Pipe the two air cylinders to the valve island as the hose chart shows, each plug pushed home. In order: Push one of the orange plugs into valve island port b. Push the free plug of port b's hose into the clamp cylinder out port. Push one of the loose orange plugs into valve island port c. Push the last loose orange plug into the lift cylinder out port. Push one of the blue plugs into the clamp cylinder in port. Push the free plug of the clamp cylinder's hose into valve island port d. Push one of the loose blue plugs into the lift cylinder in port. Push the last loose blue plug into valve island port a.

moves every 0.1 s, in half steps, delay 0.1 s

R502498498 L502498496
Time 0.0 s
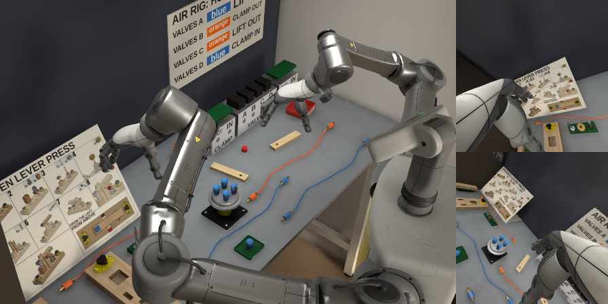C539 R549748581500600500404500529104t509490633i525612635m507613635r489613631e647726608 L454728514499600500595500470104t509510633i525388635m506387635r489387631e479706419

B500499504
L502498498 B499495513
B497489525
B496483538
R504498500 B496479550
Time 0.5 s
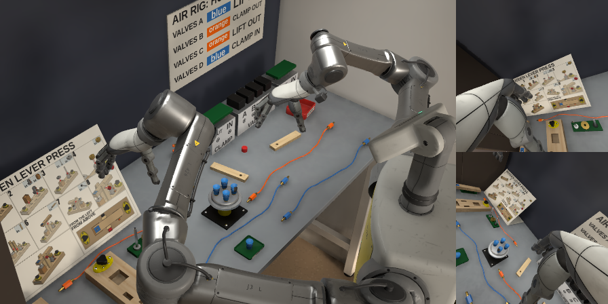C539 R542747580500600500403500522104t509490633i525612635m507613635r489613631e638727614 L452728506500600500597500477104t509510633i525388635m506387635r489387631e485706414

B495475559
B494472567
B494469573
B494468576
B494468576
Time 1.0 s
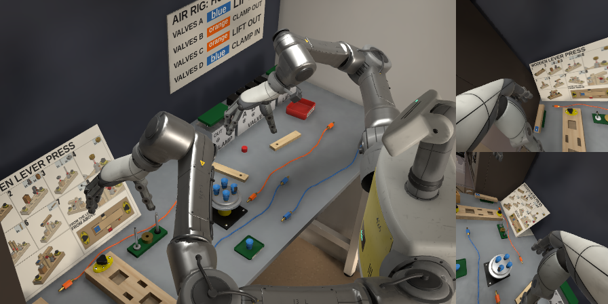C539 R520747572501600500400501497104t509490633i525612635m507613635r489613631e604726629 L451728478500600499600500502104t509510633i525388635m506387635r489387631e506706397

B494468575
B495470571
B495473565
B495476556
B496480547
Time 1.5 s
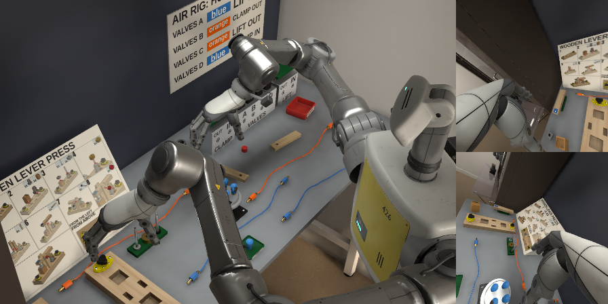C539 R498747559501600500404501470104t509490633i525612635m507613635r489613631e567726636 L458728449500600499596500529104t509510633i525388635m506387635r489387631e530706386

B497485535
B498491522
B499496509
hold
hold
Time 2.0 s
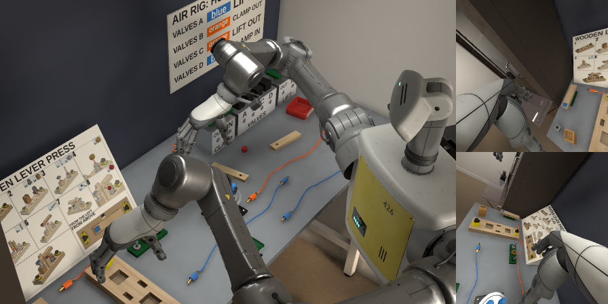C539 R495747555501600500406501465104t509490633i525612635m507613635r489613631e556726636 L460728444500600499594500534104t509510633i525388635m506387635r489387631e537706384

hold
hold
hold
Ri499500500m500493500r500499500
Ri496500500m499472494r499479500
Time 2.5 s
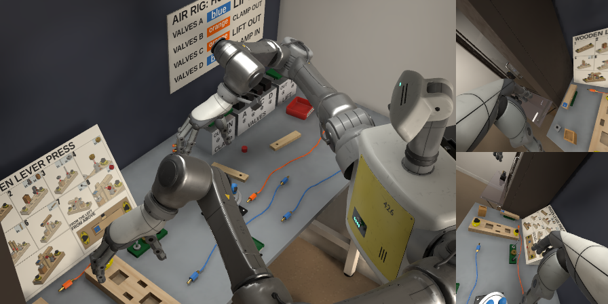C539 R495748555501600500406500465104t509490633i525612635m507611635r489613631e557726636 L460728444500600499594500534104t509510633i525388635m506387635r489387631e537706385

Ri493500500m499446474r499445485
Ri493500499m500444451r500436458
Rm501465457r501454444
Rm501488475r502483456
Rm501497492
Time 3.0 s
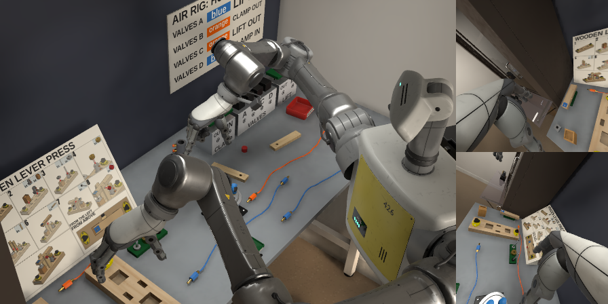C539 R495747555500600500406500465072t509490633i517608636m506548586r489543578e557726636 L460728444500600499594500534104t509510633i525388635m506387635r489387631e537706385

Rm500499494r501500493
hold
R504498498500502498500
R502502496496506496500
R501504492491510491500e492500497
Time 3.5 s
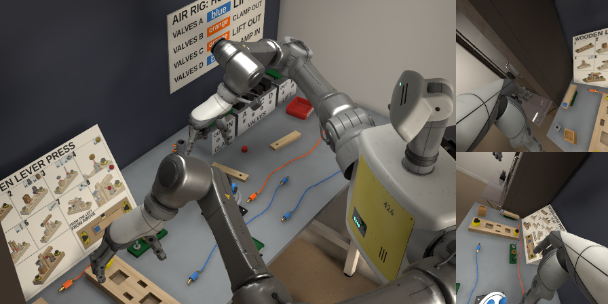C539 R495748555502600499406501467071t509490633i517608636m507547581r490543571e556726636 L460728444500600499594500534104t509510633i525388635m506387635r489387631e537706385

R501508490486516485500e485506494
R499510488484524480500e483502496
R496514484481530476500e479500492
R494516483479536470500e475500491
R494518481476542466500e472498487
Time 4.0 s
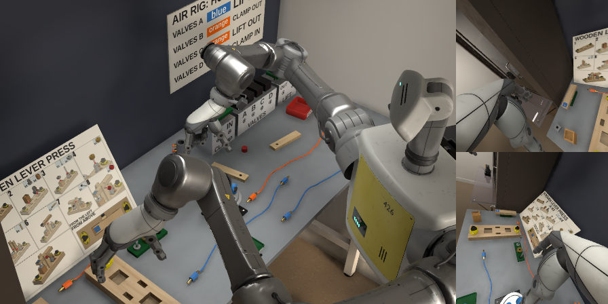C539 R494751551520596480402518489071t509490633i517608636m506547581r490543571e552727634 L460728444500600499594500534104t509510633i525388635m506387635r489387631e537705385

R490520481478550462500e471500489
R488520481479556458500e464498484
R486522481481562454500e462498482
R480524484485568453500e464494484
R479526488489574451500e464492484 Le498502502
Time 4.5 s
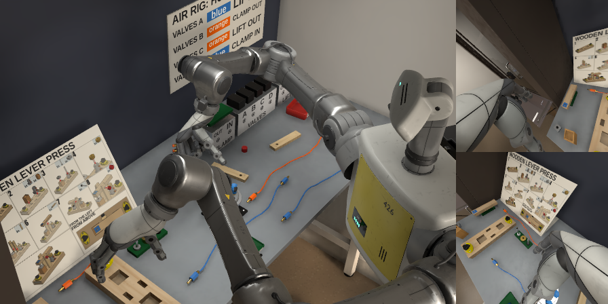C539 R490758544535575444429560536071t509490633i517608636m506547581r490543571e543726631 L460728444500600499594500534104t509510633i525388635m506387635r489387631e537706385

R477528492494580448500e462490482
R474530499500584448500e464488482
R473530507507588449500e464490482
R473530513513590450500e466488482
R476532521519592452500e466486480 Le498504502
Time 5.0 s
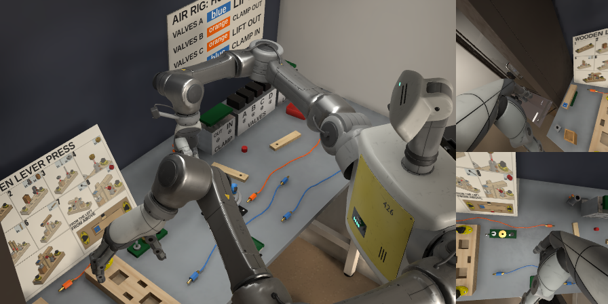C539 R482765544516564425500576565071t509490633i517608636m506547581r490543571e534722626 L460728444500600499594500534104t509510633i525388635m506387635r489387631e537706385

R479532528525592453500e470484479
R482530536529592455500e472482481
R485524544533592456500e472480479
R489520549538590458500e472482479
R495514551540586461500e476486482
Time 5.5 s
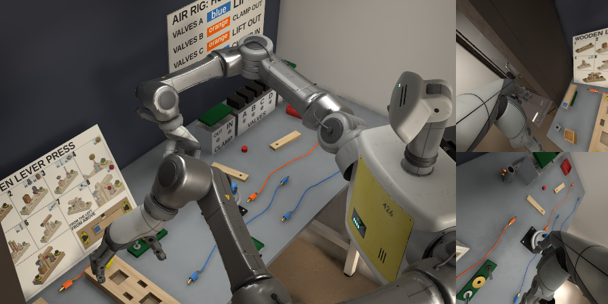C539 R475774558487585449584536540071t509490633i517608636m506547581r490543571e528716622 L460728444500600499594500534104t509510633i525388635m506387635r489387631e537706385

R499510550543582465500e478480482
R504504552543580467500e480484484
R505498550541574469500e487482487
R507494549541568471500e487482487
R509490545540564476500e489486489
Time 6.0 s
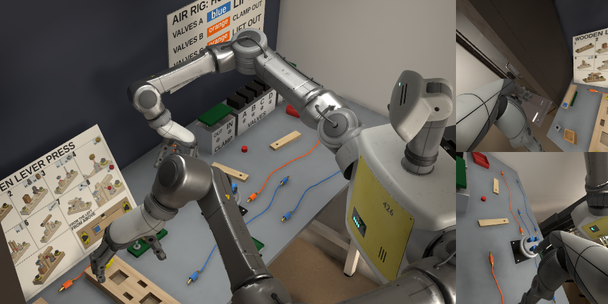C539 R476776572493599489599505486071t509490633i517608636m506547581r490543571e524710619 L460728444500600499594500534104t509510633i525388635m506387635r489387631e537706385

R510486539536556478500e491486491
R512486533532550480500e491488491
R509486529528544483500e491488491
R509488523525536485500e493492493
R508488517519528490500e493496495
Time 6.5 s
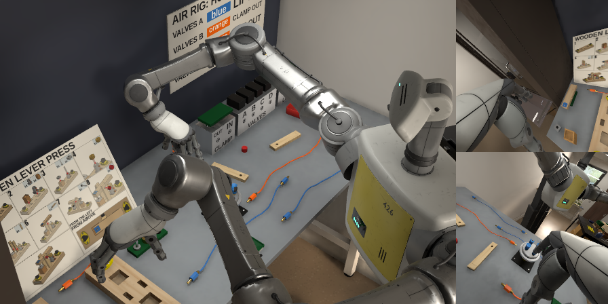C539 R479772582513598517583499444071t509490633i517608636m506547581r490543571e524706618 L460728444500600499594500534104t509510633i525388635m506387635r489387631e537706385

R505490512513520493500e493498495
R505494508510512495500
hold
R504498500
hold
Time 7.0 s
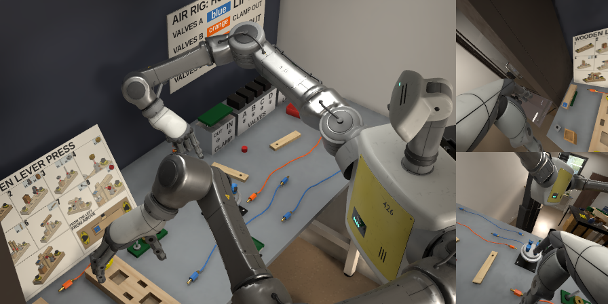C539 R480771584519596522577500436071t509490633i517608636m506547581r490543571e523705617 L460728444500600499594500534104t509510633i525388635m506387635r489387631e537706385

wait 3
R504496498
R506494497
hold
hold
R502502498t500502500i499502499
R502520498t501506501i500499500
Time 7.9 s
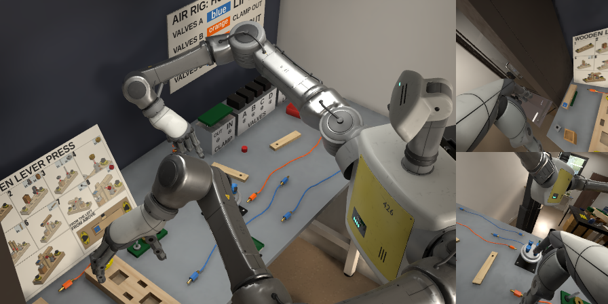C539 R480771584519596522577500436071t509490633i517608636m506547581r490543571e524705617 L460728444500600499594500534104t509510633i525388635m506387635r489387631e537706385

R504542496t502509501i500496500
R504560496t502510500i500495499
R502572496t502510500i500496498
R502578496t502510498
R502580496500498502500t502510495i500496499
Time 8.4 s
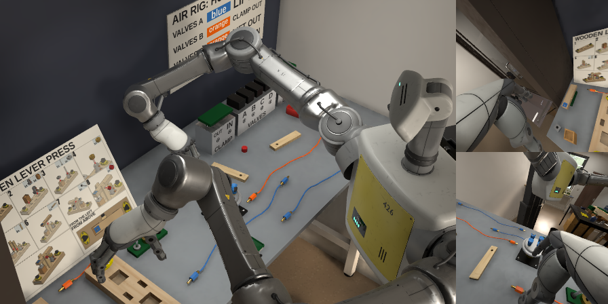C539 R480786583519596522577499436053t511503634i517598636m506547581r490543571e520712616 L460728444500600499594500534104t509510633i525388635m506387635r489387631e537706385

R502578496t503511492i500493497
R501574494t503510490i500490493
R503560494t501504495i500490490
R504544496500498502500t501502496i500491491
R504522498t500501498i499496495
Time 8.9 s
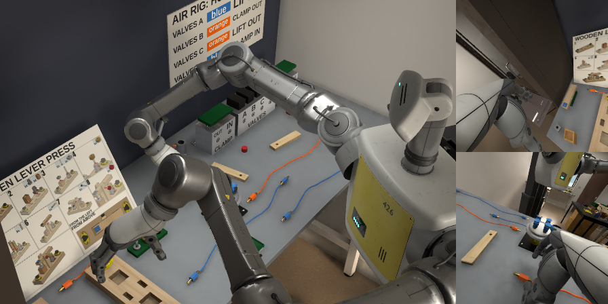C539 R479806582519596523577500436032t514518624i517585627m506547581r490543571e516721613 L460728444500600499594500534104t509510633i525388635m506387635r489387631e537706385

Ri500497498
R502496498t500502500
Rt500502500
Rt500504502i501494499m500500499r500500499
Rt500501500i500499500r499500500
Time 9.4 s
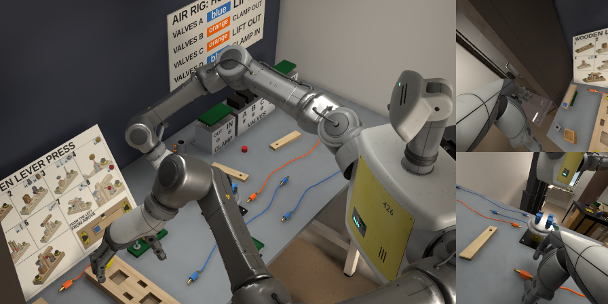C539 R479807582518596523578500437028t515520622i517581623m506547581r490543571e516721613 L460728444500600499594500534104t509510633i525388635m506387635r489387631e537706385

R502502498500502500500t500503500i500497500
R502512498500504500500i500496501r500500501
R502520500500506500500m500500501
R502526500t501504500i501495500
R502526498500502500500t501505500i501494500
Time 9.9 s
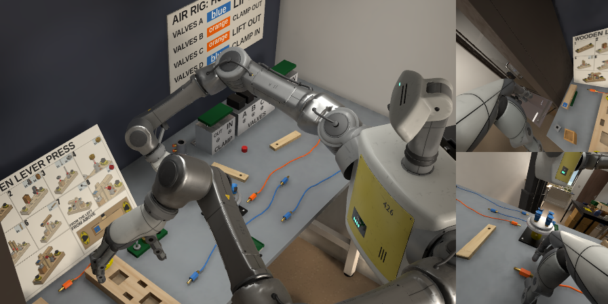C539 R479811582519596522576500435022t515523622i517575624m507547580r489543572e515724613 L460728444500600499594500534104t509510633i525388635m506387635r489387631e537706385

R502522498t501505500
R502514498t501505500i501495500
R502506500t501505500i501495500
R504502500t501505500i500495500
Rt501505500i500495500
